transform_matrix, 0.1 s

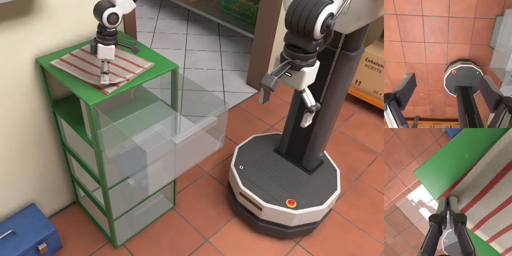R 761 -367 929, 17 -3 -99, -56 -83 -7, 2. L 680 248 1112, 0 0 -100, 0 -100 0, 96. Camera 1257 534 1580, -54 -53 -65, -72 69 4
right matrix: 0.814 -0.556 0.169 0.761 -0.559 -0.828 -0.030 -0.367 0.157 -0.070 -0.985 0.929; gripper: 0.002
left matrix: 1.000 0.000 -0.002 0.680 0.000 -1.000 0.001 0.248 -0.002 -0.001 -1.000 1.112; gripper: 0.096

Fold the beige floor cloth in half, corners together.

right matrix: 0.814 -0.556 0.169 0.761 -0.559 -0.828 -0.031 -0.369 0.157 -0.069 -0.985 0.927; gripper: 0.000
left matrix: 1.000 0.000 -0.001 0.680 0.000 -1.000 0.001 0.248 -0.001 -0.001 -1.000 1.112
